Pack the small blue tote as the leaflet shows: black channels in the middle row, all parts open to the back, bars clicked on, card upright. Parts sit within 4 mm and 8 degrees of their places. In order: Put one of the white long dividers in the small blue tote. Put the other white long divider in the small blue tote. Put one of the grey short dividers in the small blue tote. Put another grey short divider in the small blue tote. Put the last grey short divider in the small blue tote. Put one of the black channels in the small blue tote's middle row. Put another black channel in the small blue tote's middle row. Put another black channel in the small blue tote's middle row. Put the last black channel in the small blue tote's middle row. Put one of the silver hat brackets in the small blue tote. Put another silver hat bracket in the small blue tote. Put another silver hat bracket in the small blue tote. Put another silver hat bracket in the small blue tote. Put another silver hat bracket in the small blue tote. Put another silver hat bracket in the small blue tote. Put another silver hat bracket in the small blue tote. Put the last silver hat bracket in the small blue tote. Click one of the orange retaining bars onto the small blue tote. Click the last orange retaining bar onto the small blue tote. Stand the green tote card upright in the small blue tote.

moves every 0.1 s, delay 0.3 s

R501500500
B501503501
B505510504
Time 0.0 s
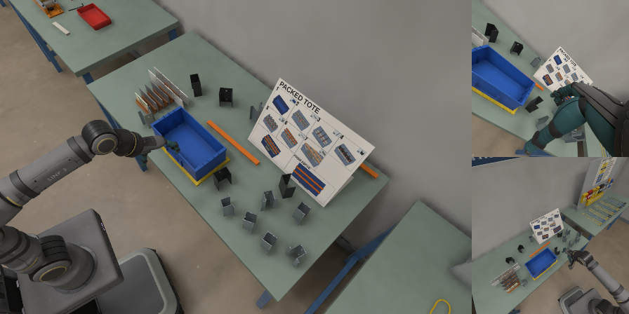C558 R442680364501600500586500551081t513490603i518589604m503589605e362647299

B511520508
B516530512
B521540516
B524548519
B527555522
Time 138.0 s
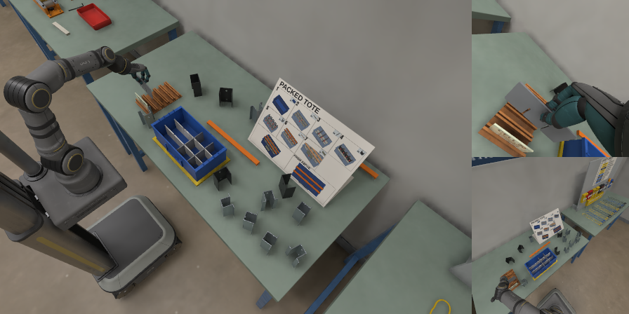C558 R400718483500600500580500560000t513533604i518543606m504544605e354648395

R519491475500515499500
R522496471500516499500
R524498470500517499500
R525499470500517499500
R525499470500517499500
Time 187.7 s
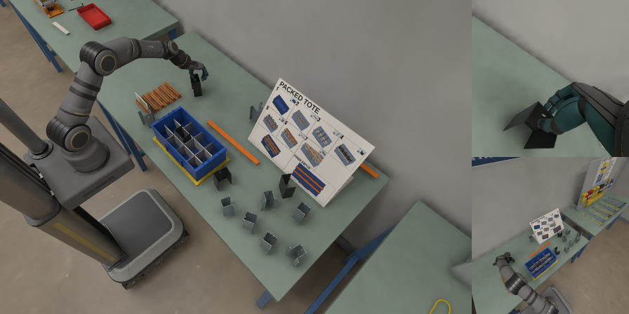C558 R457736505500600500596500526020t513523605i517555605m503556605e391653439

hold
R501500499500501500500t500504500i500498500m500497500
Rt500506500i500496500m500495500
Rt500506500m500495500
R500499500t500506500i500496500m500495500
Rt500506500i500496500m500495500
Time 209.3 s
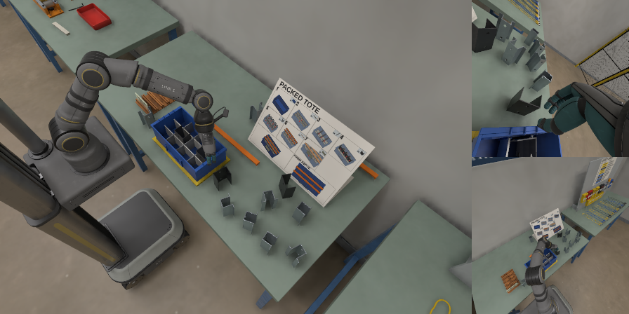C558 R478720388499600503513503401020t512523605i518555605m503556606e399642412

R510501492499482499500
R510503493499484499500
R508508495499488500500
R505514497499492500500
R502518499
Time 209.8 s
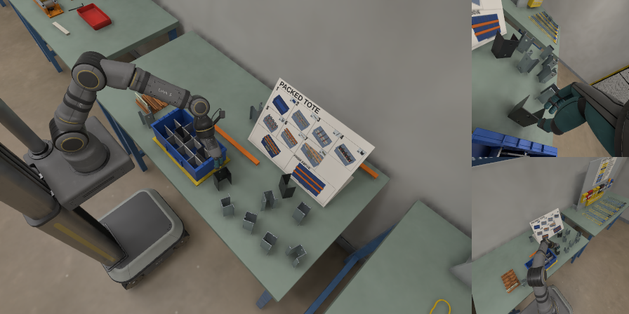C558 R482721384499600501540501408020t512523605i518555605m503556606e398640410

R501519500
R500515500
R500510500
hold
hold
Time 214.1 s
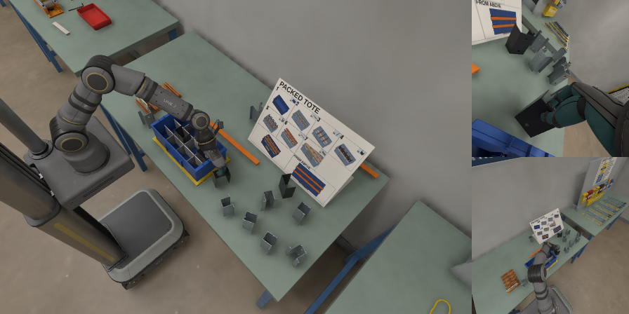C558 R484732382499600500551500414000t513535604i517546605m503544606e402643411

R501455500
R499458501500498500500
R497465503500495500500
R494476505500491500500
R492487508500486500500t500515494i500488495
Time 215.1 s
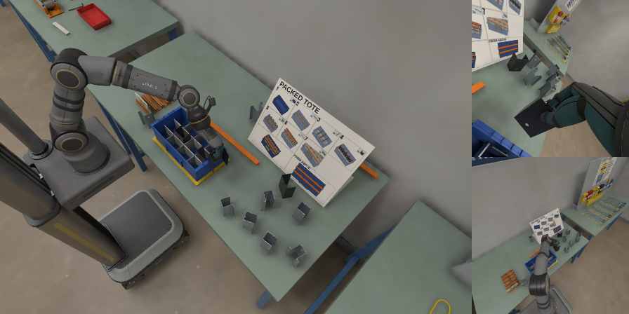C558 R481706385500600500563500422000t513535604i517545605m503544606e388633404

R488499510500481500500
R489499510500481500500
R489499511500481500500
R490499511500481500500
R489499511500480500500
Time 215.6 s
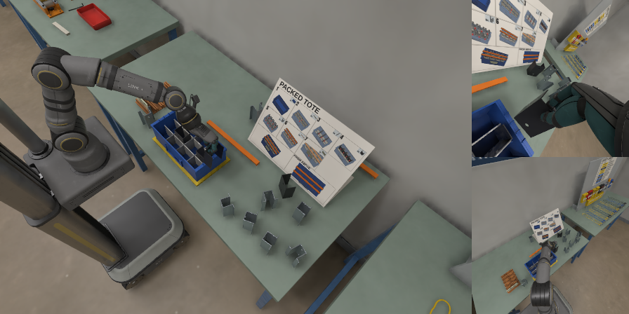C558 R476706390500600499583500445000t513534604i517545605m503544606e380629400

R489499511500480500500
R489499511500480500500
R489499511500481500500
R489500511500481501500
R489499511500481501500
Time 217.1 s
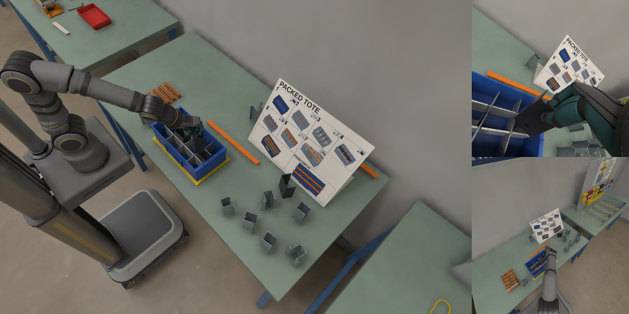C558 R461706404501600500595499531000t512534604i517545605m503544606e366627393

R490500510500484501500
R492500508500486501500
R494500506500488500500
R496500504500492500500
R498500503500495500500
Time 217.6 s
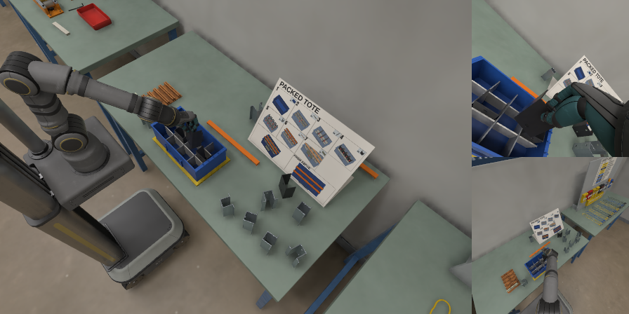C558 R456706409501600500582499557000t512534604i517545605m503544606e365627393

R499500502500497501500
hold
hold
hold
hold
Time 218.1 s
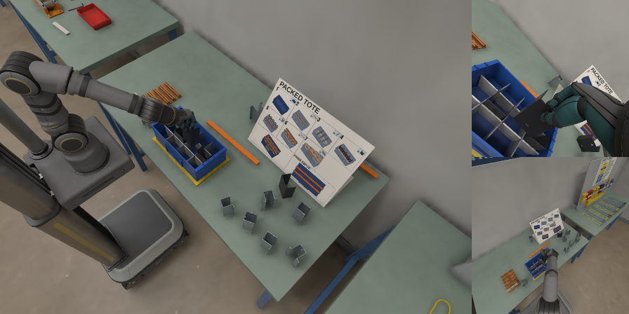C558 R454706411501600500575499566000t512534604i517545605m503544606e366627393

hold
Rt500515495
R501500500
hold
hold
R501499500
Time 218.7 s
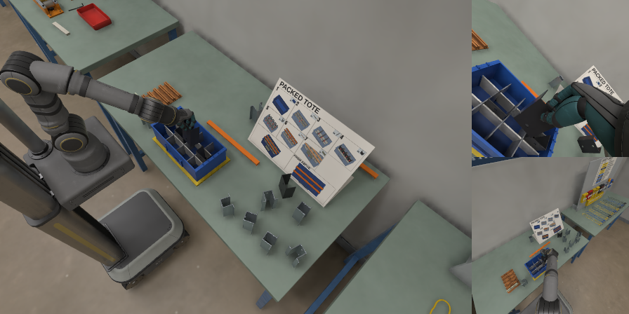C558 R454706411500600500574500567000t512534604i517545605m503544606e366627393

hold
R501499500500500499500
R501500500
R501500499501499499500
R500502499502498499500
R500503499503497498500
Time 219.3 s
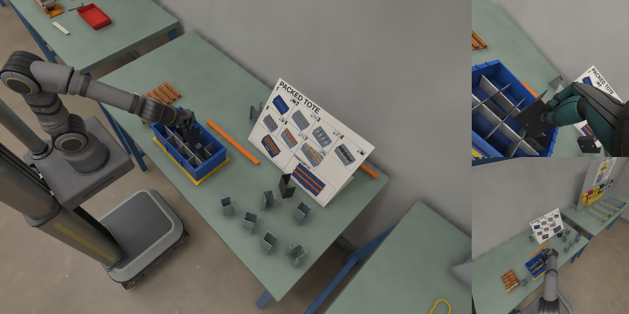C558 R455706411501600500574499567000t512534605i517545605m503544606e366627393

R499505499504496497500
R499506499504495496500
R499507498504495496500
R500508499504496497500
R500511499503497498500
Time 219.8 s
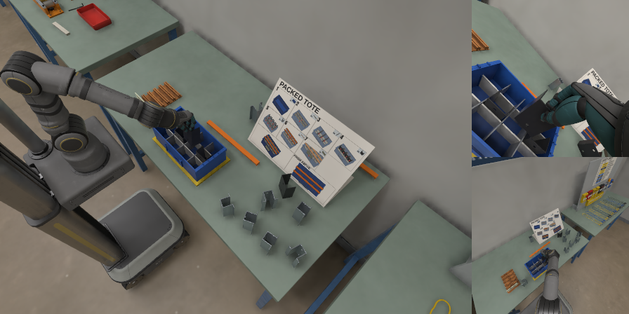C558 R454708411504600504571495570000t512534605i517545605m503544606e367627393

R501513499
R500515500
R500515500
R499513501
R500510501
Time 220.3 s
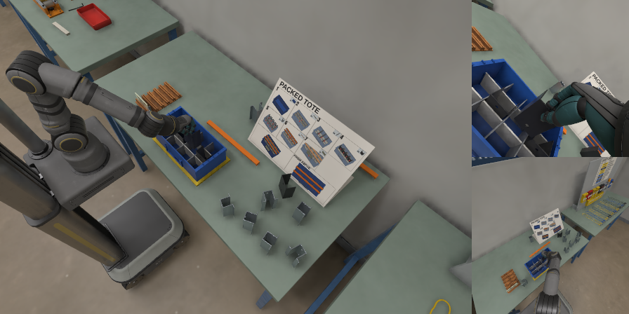C558 R454712410507599508568489573000t512534605i517545605m503544606e370627394

R500506500
R501504500
hold
hold
hold
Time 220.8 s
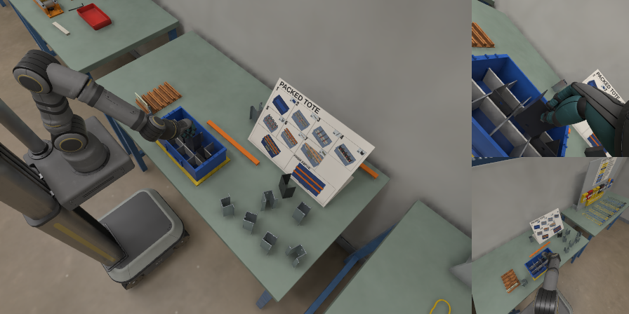C558 R454717410507599508568489573000t512534605i517545605m503544606e373628395

hold
R500501500501500500500
R500504500502501499500
R500506500
R500506500
R500505501501500500500
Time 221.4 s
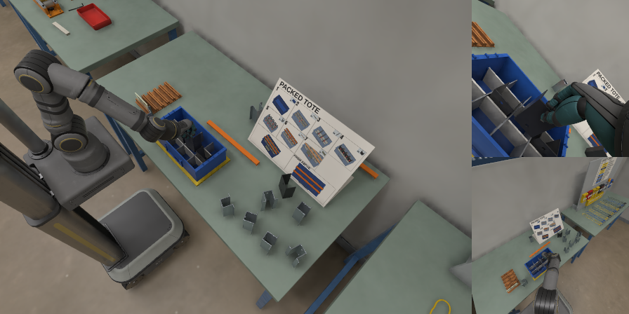C558 R454718410507599509568488573000t512534605i517545605m503544606e374628396

R500505500
R501505501
R501506501
R500506501
R500506500
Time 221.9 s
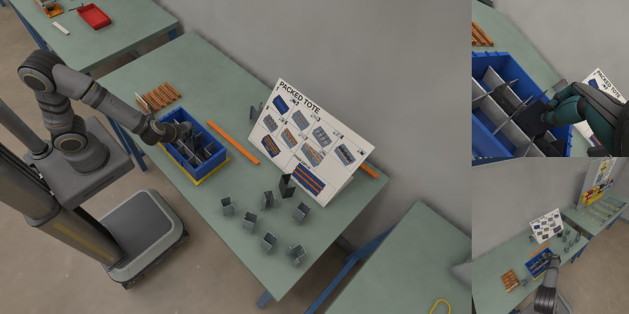C558 R454721410508599511568487572000t512534605i517545605m503544606e376628396

R500505500
R500506500
R500506500
R501506500
R501506500
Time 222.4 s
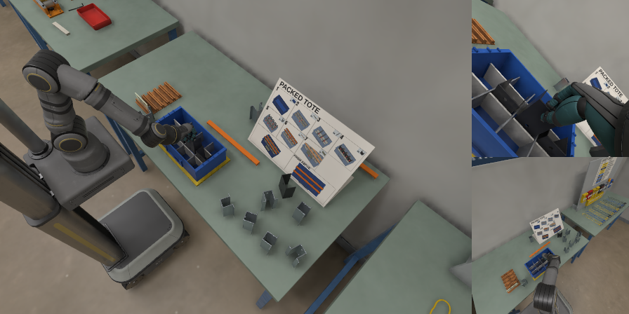C558 R454724411508599511568487572000t512534605i517545605m503544606e378629397

R501506500
R500506500
R500506500
R500506500
R500506500
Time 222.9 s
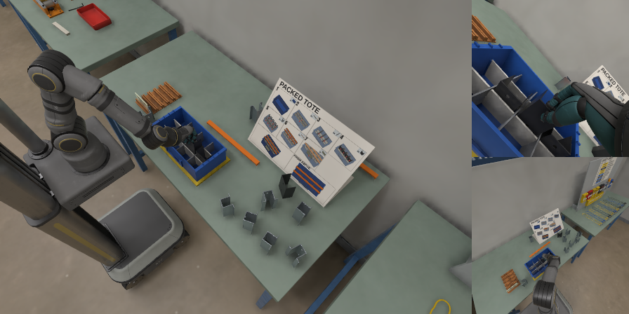C558 R454727410508599511568487572000t512534605i517545605m503544606e380629398

R501505500
R501505500
R501505499
R501506499
R501506500
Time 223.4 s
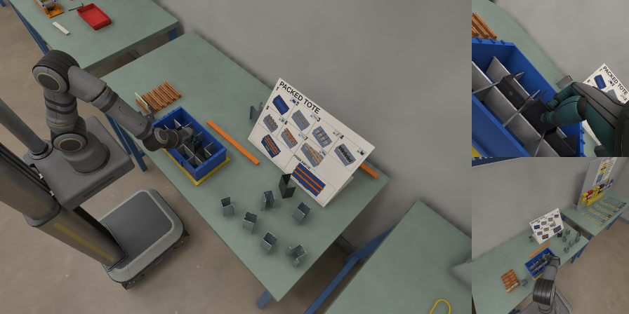C558 R454729410508599511568487572000t512534605i517545605m503544606e383630399

R501505500
hold
R500501500
hold
Ri499488494m501494497
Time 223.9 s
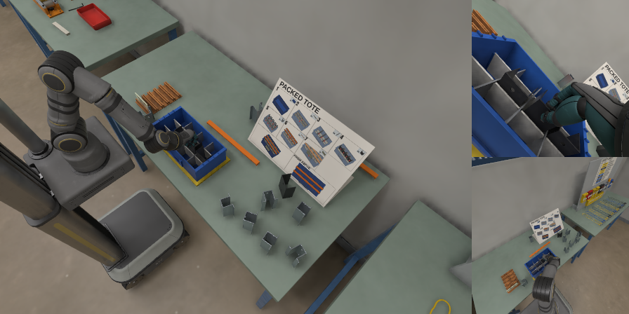C558 R454732410508599511568487572000t512534605i517545605m503544606e385631399

hold
hold
R500500500
R499502500
R499503500
R499503501
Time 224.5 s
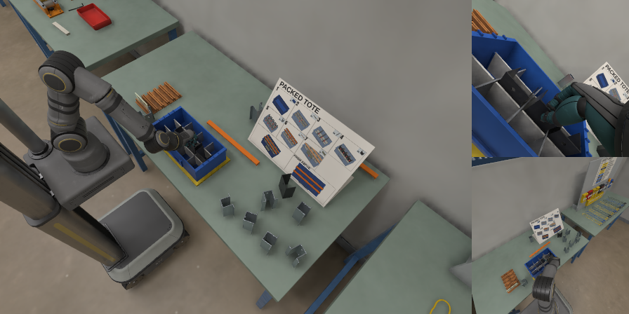C558 R454732410508599511568487572000t512534605i516545605m503544606e385631399

R500503501
R500503501
hold
R500501501499500499500
R499502500
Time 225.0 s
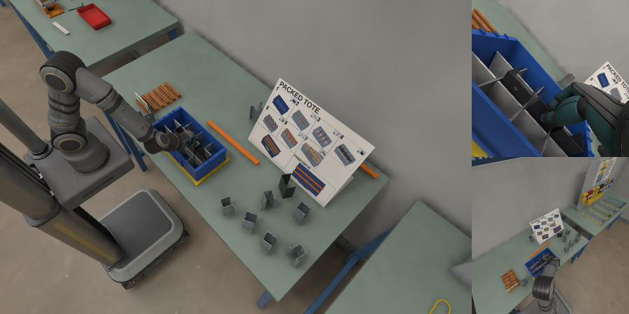C558 R454734410508599511568487572000t512534605i516545605m503544606e386632400

R499502500
R499503499
R500503500e502501497
R500502500
R500499500
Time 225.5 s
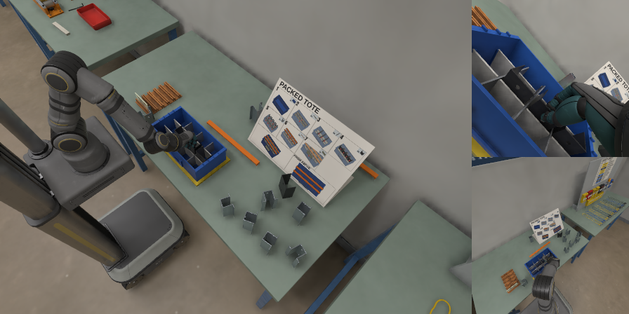C558 R453735410509599510568487572000t512534605i516545605m503544606e387632400

hold
hold
hold
hold
hold
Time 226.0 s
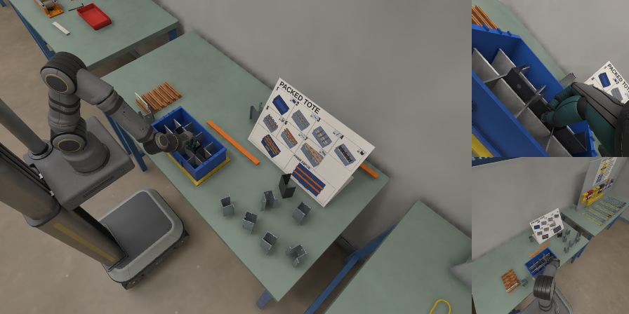C558 R453735410509599510568487572000t512534605i516545605m503544606e387632399

Rt500513495i501490496m501495498
Rt500505498i501496498m500498499
Rt500499500i499500500m500501500
Rt500499500i499501500
Rt500498500i499502500m500502500
Rt500498500i500502500m500502500
Rt500494500i500505500m500505500
Ri501506500m500505499
Rt501496499i501504500
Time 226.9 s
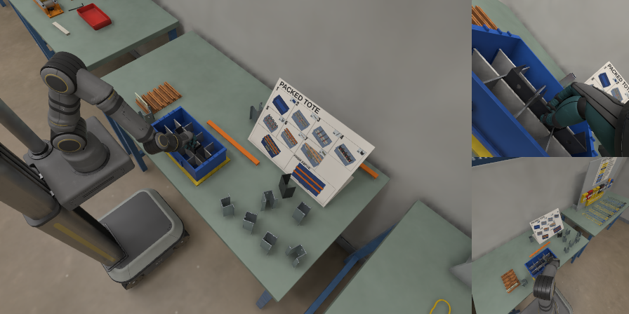C558 R453735410509599510568487572002t512532605i516546605m503546606e386632399

Rt501499499i501501500
hold
hold
Ri501500500
hold
hold
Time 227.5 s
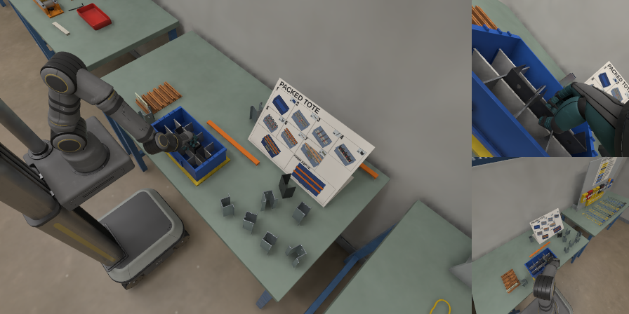C558 R453735410509599510568487572012t512527604i517551605m503552605e386632399

R501499500
R501497500
R500493500
R500490500
R499488499
R500488499
R500487499
R501487500
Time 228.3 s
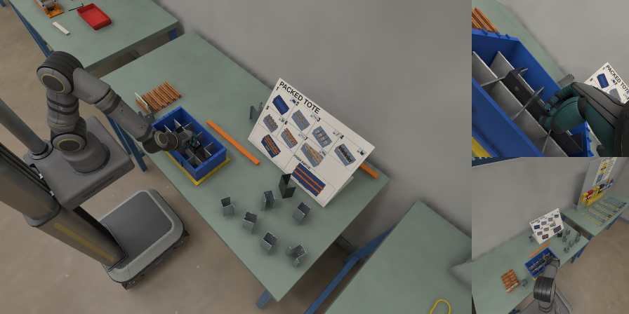C558 R453733410509599510568487572012t512527604i518552605m503552605e385631398

R501491500
hold
hold
hold
R501497500t500496500i500504500m501504500
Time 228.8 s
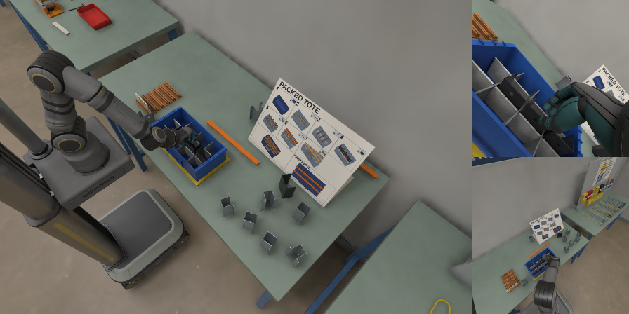C558 R453728410509599510568487572012t512527604i518552605m503552605e380629397

R501494500
R500488500
R500484501
R502480502500501500500
R505479504500503501500
R510482508499507502500
R515487512498510503500
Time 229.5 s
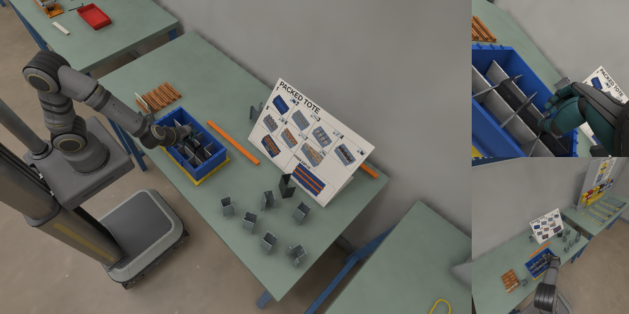C558 R453725410509599510568487572019t512523604i518555605m504555605e377629396

R520492515497513504500
R522495516497515504500
R523496516497516504500
R523496515497516503500
R521496514498515503500
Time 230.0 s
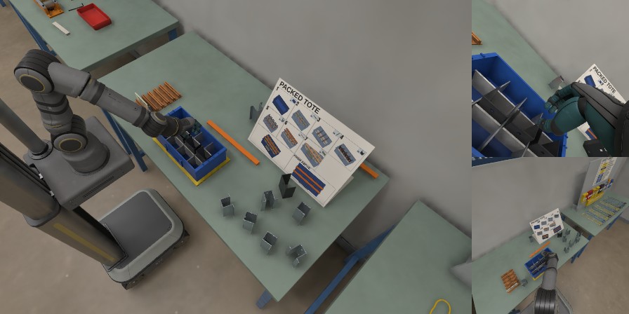C558 R458717413507600507576490565020t512523604i518555605m504556605e374628396

R518497513498513502500
R514497510498510502500
R512498508498508502500
R509498506499506501500
hold
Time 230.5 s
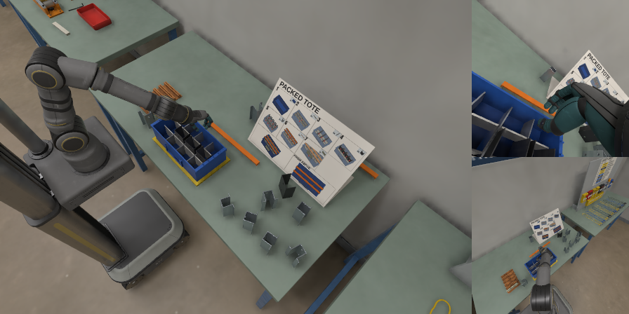C558 R467716420502600502589497546020t512523604i518555605m504556605e378629401

R502499502500502500500
hold
hold
R501500500
hold
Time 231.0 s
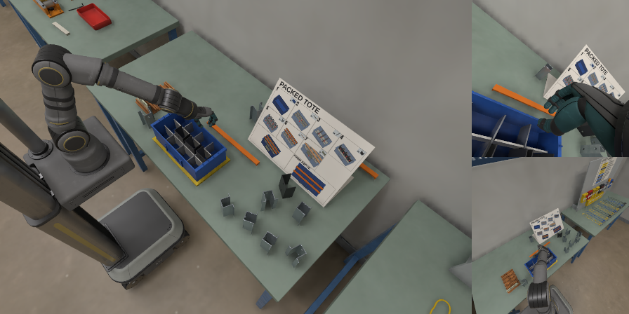C558 R470715422500600500592499538020t512523604i518555605m504556605e380630403

hold
B500494500
B501484500
B502473500
B503462499
B503452499
B503443499
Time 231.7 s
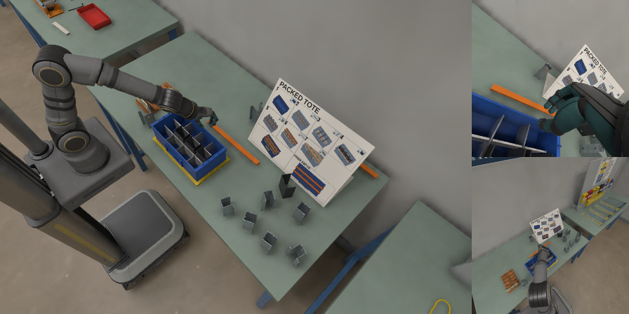C558 R472715421501600500593499538020t512523604i518555605m504556605e381630401

B504437500
B504433500
B504430499
B504429499
B505431499
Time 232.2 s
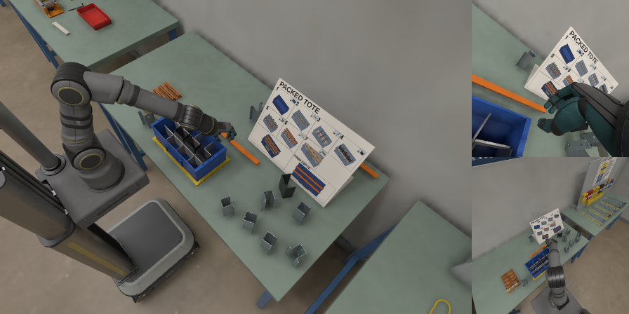C558 R490715402500600500593500538020t512523604i518555605m504556605e400630384

B504434499
B504440499
B503447500
B503456500
B502466500
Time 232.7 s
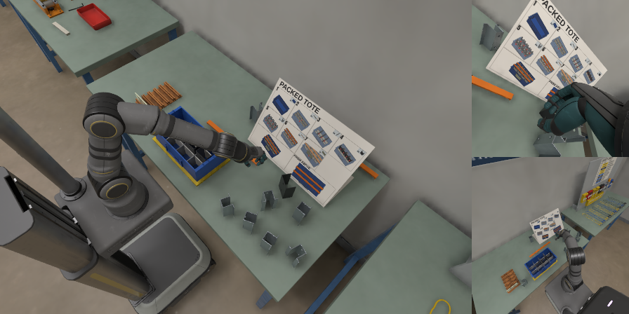C558 R516715377500600500593500537020t512523604i518555605m504556605e425630359

B502477500
B501489500
hold
hold
hold
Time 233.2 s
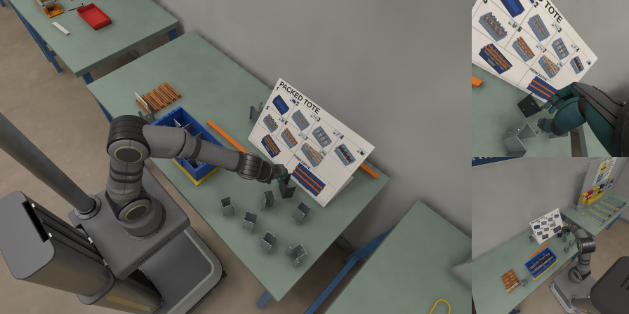C558 R531715362500600500593500537020t512523604i518555605m504556605e440630344

hold
R502501501500501500500
R504502503500502500500
R508504506500503500500
R511507508500505500500
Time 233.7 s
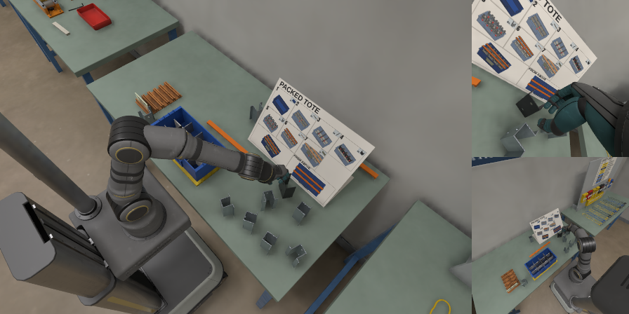C558 R531715362500600500593500537020t512523604i518555605m504556605e440630344

R515509511500507500500
R519511513500509500500
R522513515500510500500
R522516516499510500500
R517518512500508500500
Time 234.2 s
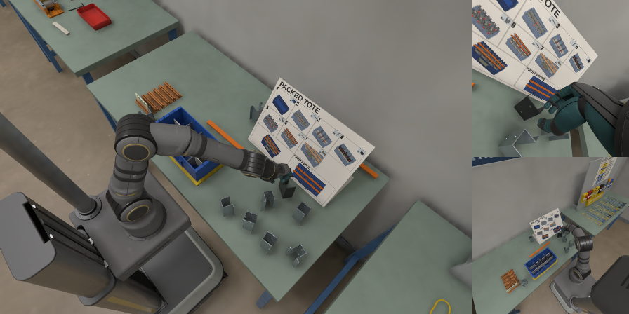C558 R534717364500600500595500532020t512523604i518555605m504556605e443631347

R510519508500505499500
R504518503
R501515501
R501511500
R501507499
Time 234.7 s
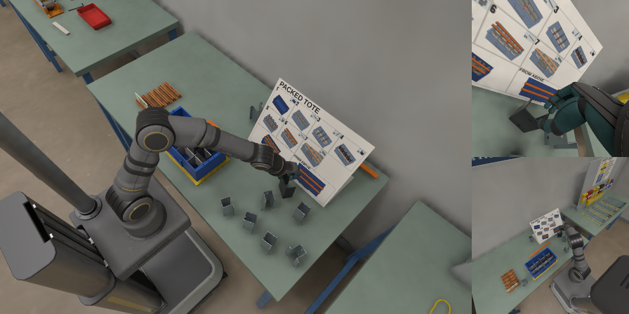C558 R543724370500600500598500519020t512523604i518556605m504556605e451637356

hold
R500501500
hold
hold
hold
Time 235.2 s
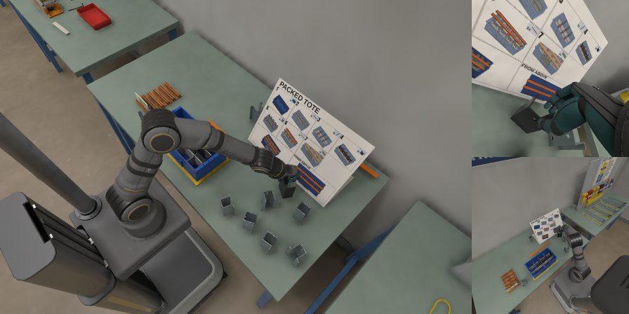C558 R543729370501600500598499519020t512523604i518556605m504556605e453638356

R500501500
R500502500
R500506500
R500508500
R500512500500501501500
R499514501
R499514501
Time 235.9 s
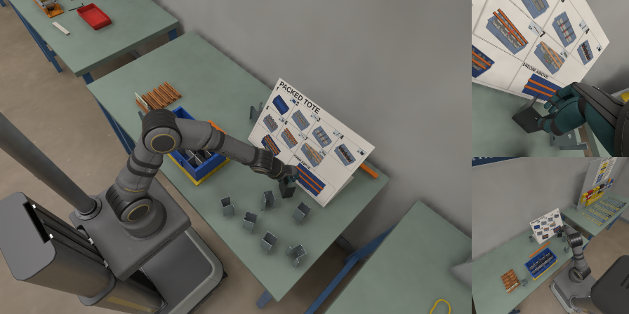C558 R543731370501600500598499519020t512523604i518556605m504556605e454639356

R499511500
R499507500
R499504500
R500502500
hold
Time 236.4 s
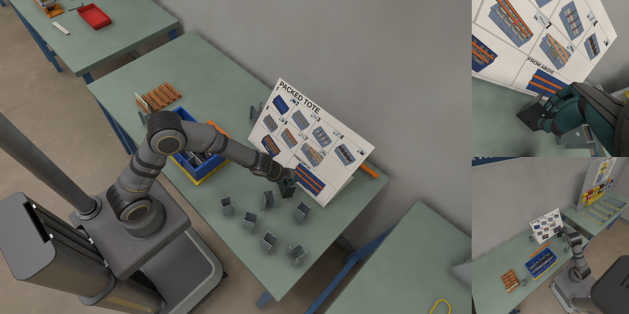C558 R542736371500600500598500518020t512523604i518556605m504556605e456640356

hold
hold
R500500500t500504500i500496500m500495500
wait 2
Rt500503500i500496500m500495500
Rt500503500i500496500m500495500
